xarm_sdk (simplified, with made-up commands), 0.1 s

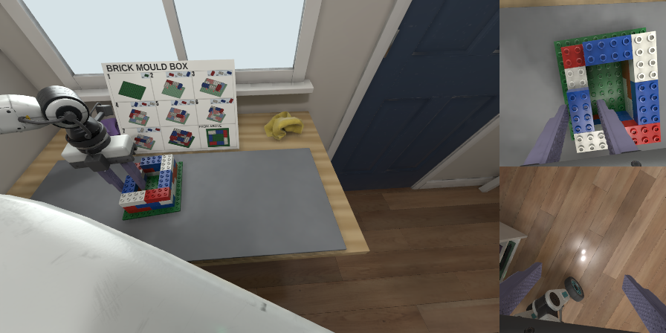R 271 -500 121, 0 0 -100, -71 -71 0, 128. L 296 460 66, 0 0 -100, 53 -85 0, 45. Base. Head 22 51. Camera 140 28 530, 58 24 -78, 38 -93 0
right.set_servo_cartesian([271.0, -499.7, 120.6, -179.9, -0.1, -44.9])
right.set_gripper_position(850)
left.set_servo_cartesian([296.3, 459.5, 66.5, -180.0, -0.2, 32.3])
left.set_gripper_position(302)
base.move(0.0, 0.0, 0.0)
head.move(22.0, 51.0)

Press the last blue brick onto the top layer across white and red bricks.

right.set_servo_cartesian([271.2, -499.7, 120.7, -180.0, -0.1, -44.9])
left.set_servo_cartesian([296.8, 459.7, 65.9, -180.1, -0.3, 32.4])
base.move(-0.1, 0.1, 0.0)
head.move(21.9, 51.0)
